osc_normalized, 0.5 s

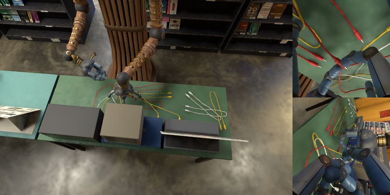R 466 -74 946, 30 87 -40, 87 -8 49, 0, tips 0 17 153, 17 0 179, 0 -24 111, -17 0 178. L 566 86 850, -3 -11 -99, 99 13 -4, 5, tips 0 13 161, 120 2 175, 0 -12 161, -116 0 177. Base. Camera 1104 346 2061, -41 -7 -91, -11 99 -3

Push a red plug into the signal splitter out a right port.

[0.044, 0.111, -0.052, 0.000, 0.000, 0.000, 1.00, 0.000, -0.003, 0.015, 0.000, 0.000, 0.000, 0.000, 0.000, 0.000, 0.000, 0.000, 0.000, -0.013, -0.015, 0.112, -0.206, 0.093, 0.427, 1.00, 0.000, 0.000, 0.000, 0.000, 0.000, 0.000, 0.000, 0.000, 0.000, 0.000, 0.000, 0.000, 0.000, 0.000, 0.000]
